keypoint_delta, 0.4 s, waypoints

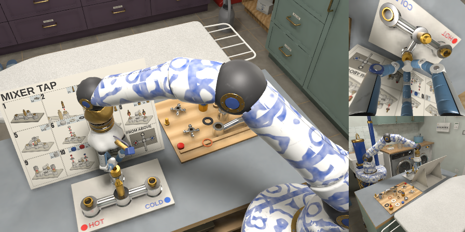R -190 741 525, 0 100 0, -94 0 -34, 19, tips 0 -16 146, 16 9 145, -16 9 146. Base. Camera 853, -2 73 68, 100 3 0

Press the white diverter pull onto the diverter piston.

R501504501495499498503499501t500499500i501500500m499500500 B500500500
